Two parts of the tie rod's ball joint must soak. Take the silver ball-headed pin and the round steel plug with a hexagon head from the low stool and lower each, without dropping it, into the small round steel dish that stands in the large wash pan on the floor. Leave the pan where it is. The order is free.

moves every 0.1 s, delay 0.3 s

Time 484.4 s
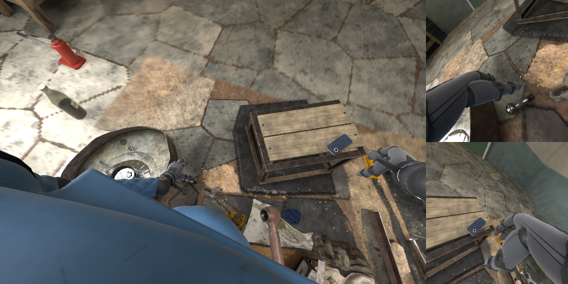C569 R620630281500600500576500565050t517513624i527580625m506580624r487541566e633542204 L459716287497599486482485403078t555480623i530387620m506384623r487453593e406606256

Lt492506498i500504502
hold
hold
Lt499501500
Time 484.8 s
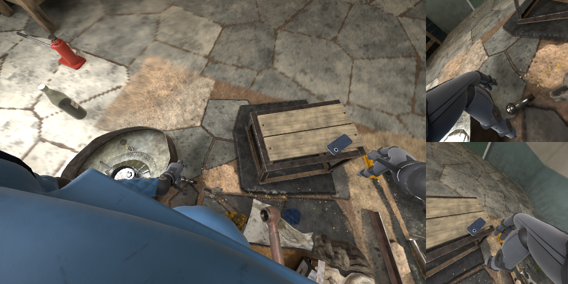C569 R620630281500600500576500565050t517513624i527580625m506580624r487541566e633542204 L459716287497599486482485403096t520511623i529394623m506393624r487460567e406606256

hold
hold
hold
hold
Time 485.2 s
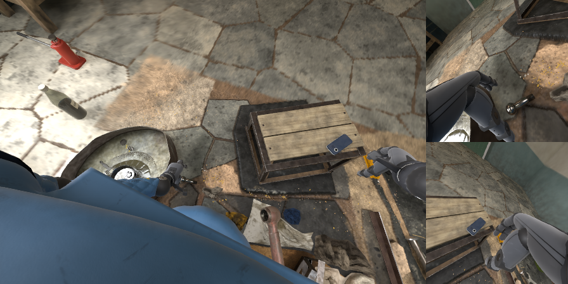C569 R619630281500600500576500565050t517513624i527580625m506580624r487541566e633542204 L459716287497599486482485403096t517513622i529394623m506393624r487460567e406606256

hold
hold
hold
hold
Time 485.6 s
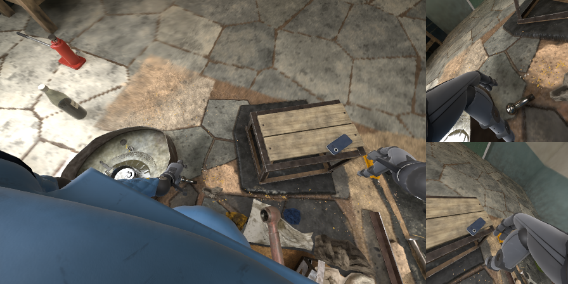C569 R619630281500600500576500565050t517513624i527580625m506580624r487541566e633542204 L459716287497599486482485403096t517513622i529394623m506393624r487460567e406606256

hold
hold
hold
hold
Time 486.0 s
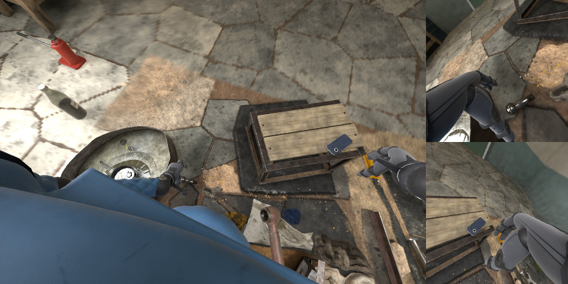C569 R619630281500600500576500565050t517513624i527580625m506580624r487541566e633542204 L459716287497599486482485403096t517513622i529394623m506393624r487460567e406606256

hold
hold
hold
hold
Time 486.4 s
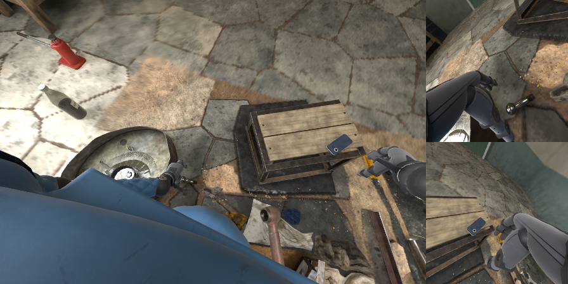C569 R619630281500600500576500565050t517513624i527580625m506580624r487541566e633542204 L459716287497599486482485403096t517513622i529394623m506393624r487460567e406606256

hold
hold
hold
hold
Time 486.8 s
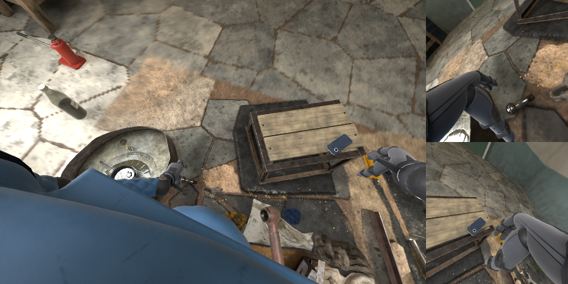C569 R619630281500600500576500565050t517513624i527580625m506580624r487541566e633542204 L459716287497599486482485403096t517513622i529394623m506393624r487460567e406606256

hold
hold
hold
hold
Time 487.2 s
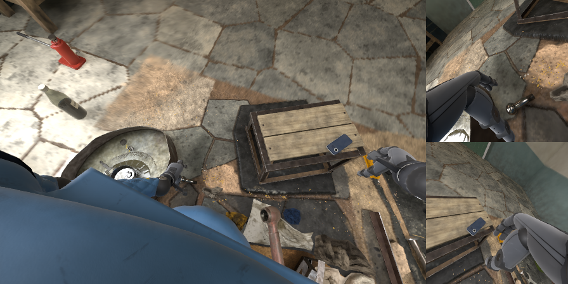C569 R619630281500600500576500565050t517513624i527580625m506580624r487541566e633542204 L459716287497599486482485403096t517513622i529394623m506393624r487460567e406606256

hold
hold
hold
hold
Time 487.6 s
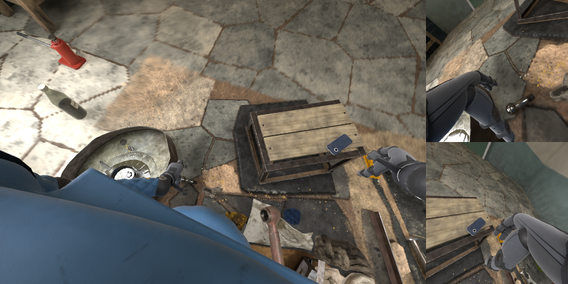C569 R619630281500600500576500565050t517513624i527580625m506580624r487541566e633542204 L459716287497599486482485403096t517513622i529394623m506393624r487460567e406606256

hold
hold
hold
hold
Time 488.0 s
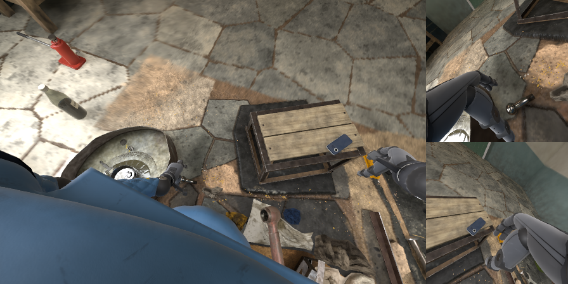C569 R619630281500600500576500565050t517513624i527580625m506580624r487541566e633542204 L459716287497599486482485403096t517513622i529394623m506393624r487460567e406606256

hold
hold
hold
hold
